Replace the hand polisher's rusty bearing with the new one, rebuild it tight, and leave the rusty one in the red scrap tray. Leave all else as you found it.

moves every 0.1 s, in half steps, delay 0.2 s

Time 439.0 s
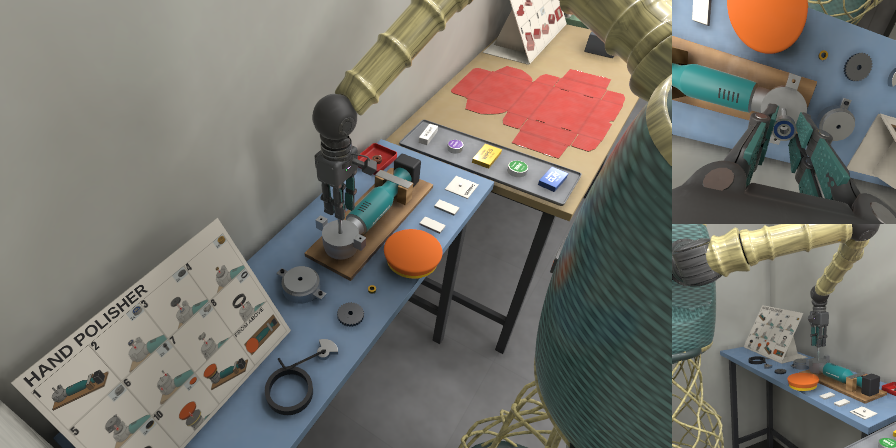C545 R494691459500600500441500420026e584568507

R501502498
hold
hold
R498500499
hold
hold
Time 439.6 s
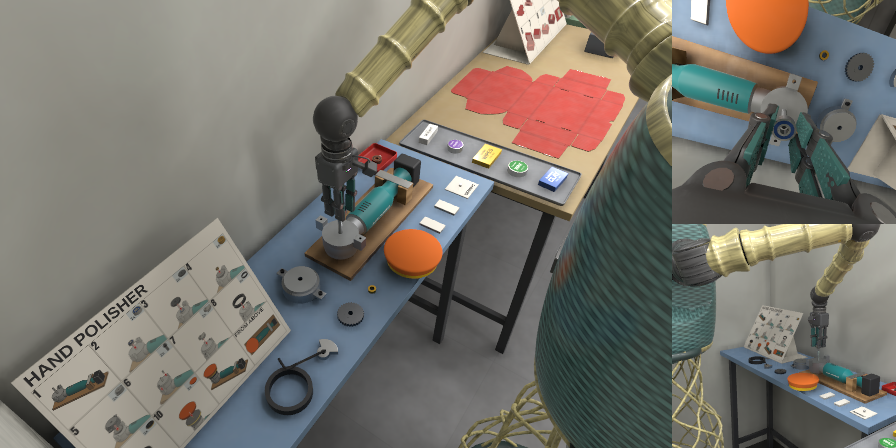C545 R495692459500600500441500420026e583569507

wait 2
R500500500
R498504499
R500506500
R500506500
R500506500
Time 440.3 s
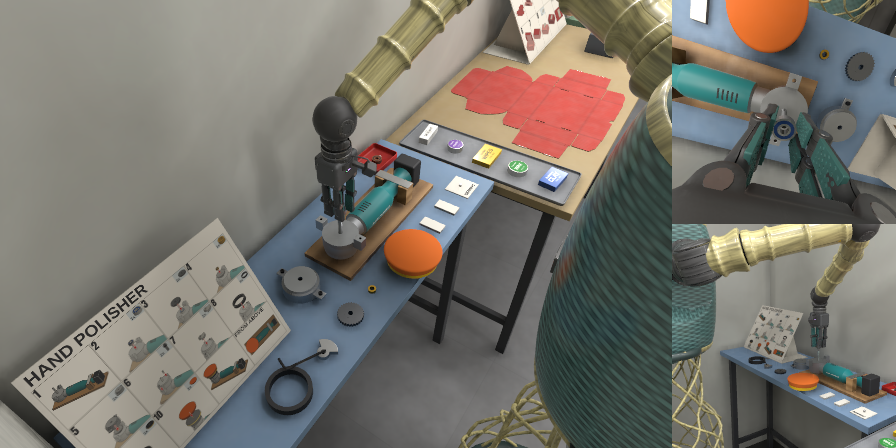C545 R494692459500600500441500420026e583569507

R500508500
R500506500
hold
hold
R501500498
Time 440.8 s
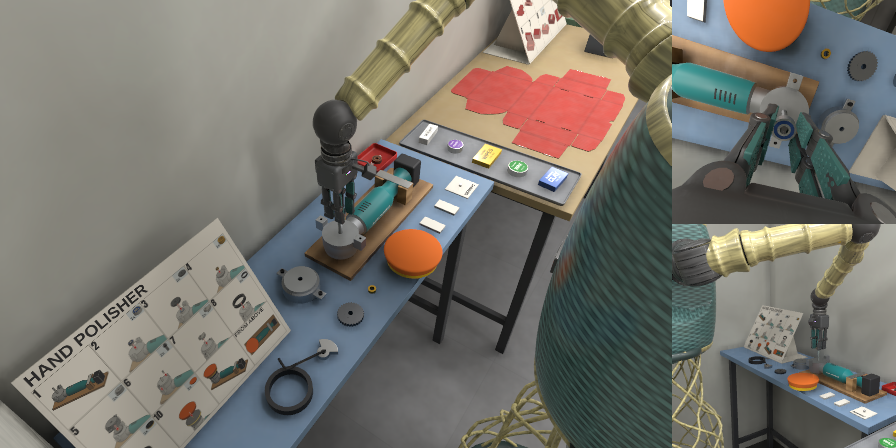C545 R494694459500600500441500420026e582570507

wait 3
R500506500
R500514500
R500524500
R500528500
R501530498
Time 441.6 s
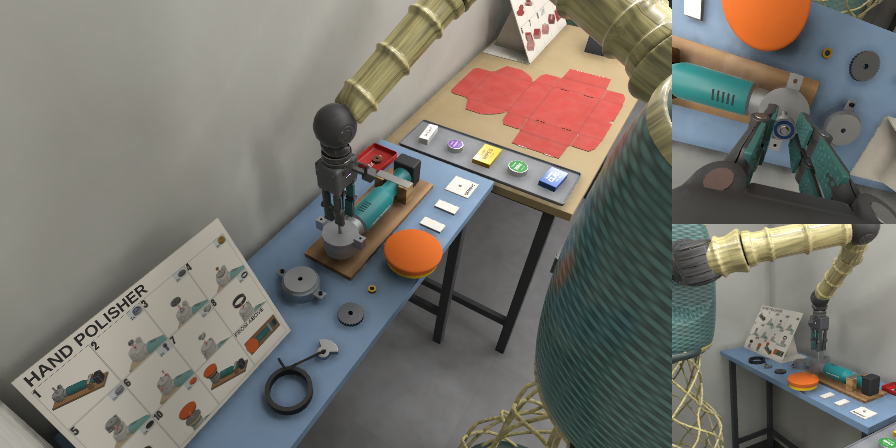C545 R494696459500600500441500420026e582571507

R501532498
R501534498e493526502
R500530500
R500522500
R501514498
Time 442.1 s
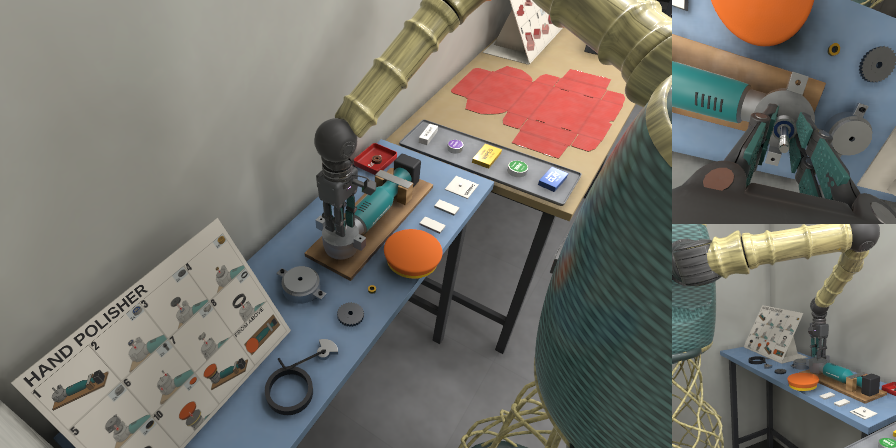C545 R494705459500600500441500420026e579576507

R501508498
R500504500
hold
hold
hold
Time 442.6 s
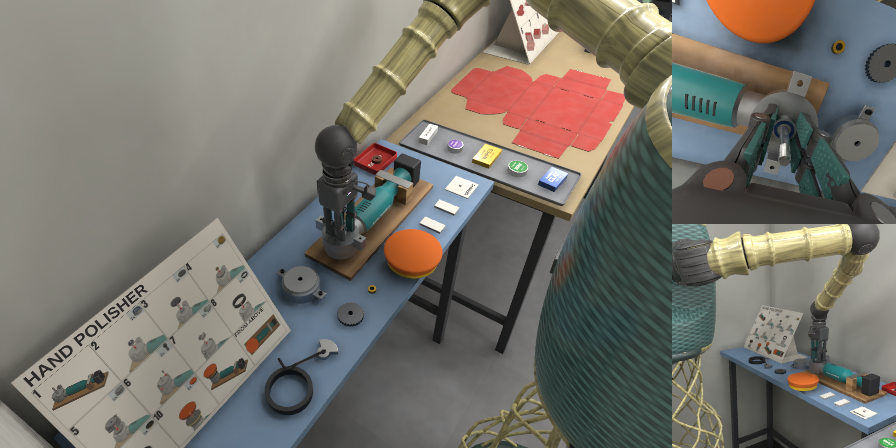C545 R494708459500600500441500420026e578579507

R501500498
R501502498
R501506498
R500508500
R500510500
R501510498
hold
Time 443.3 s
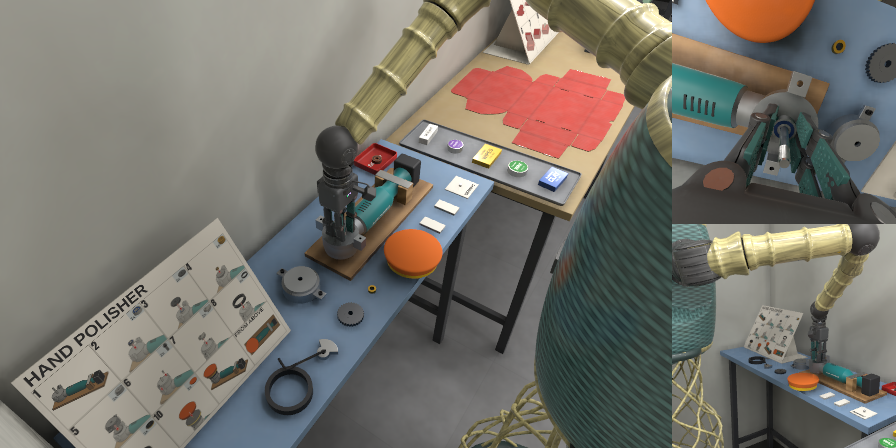C545 R494709459500600500441500420026e578579507

hold
hold
R500504500
R500500500
R500498500
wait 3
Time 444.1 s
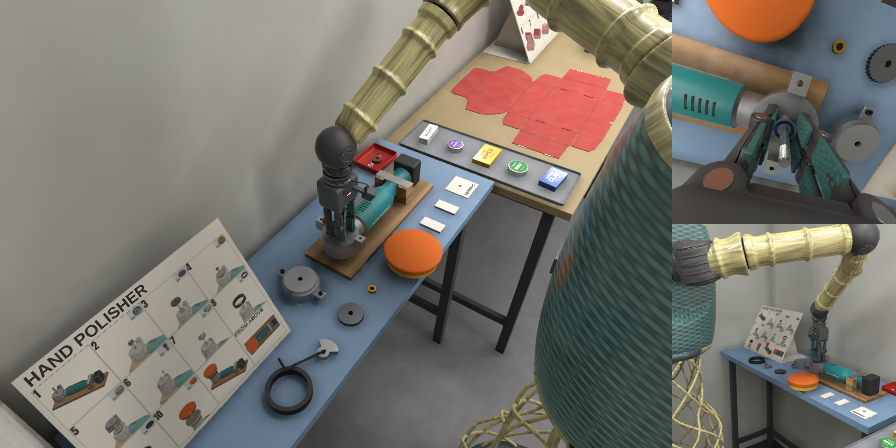C545 R494709459500600500441500420026e578579507

R500496500
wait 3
R499498497
hold
hold
R500498500
